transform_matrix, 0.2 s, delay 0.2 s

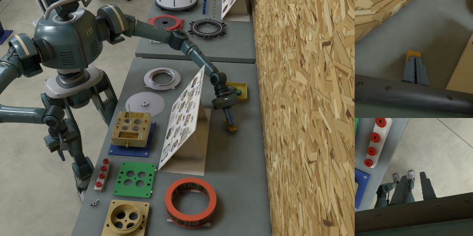R 459 -270 951, 0 0 -100, 0 -100 0, 26. L 665 426 870, 73 -24 -64, -31 -95 0, 2. Base. Camera 1465 -490 2019, -58 44 -68, 61 79 -1
right matrix: 1.000 -0.004 -0.002 0.459 -0.004 -1.000 -0.001 -0.270 -0.002 0.001 -1.000 0.951; gripper: 0.026
left matrix: 0.612 -0.310 0.728 0.665 -0.200 -0.951 -0.236 0.426 0.765 -0.001 -0.644 0.870; gripper: 0.002
base: 0.000 0.000 0.000

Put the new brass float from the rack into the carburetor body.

right matrix: 1.000 -0.004 -0.002 0.459 -0.004 -1.000 -0.001 -0.269 -0.002 0.001 -1.000 0.951
left matrix: 0.615 -0.294 0.732 0.638 -0.190 -0.956 -0.224 0.444 0.765 -0.002 -0.644 0.886; gripper: 0.003
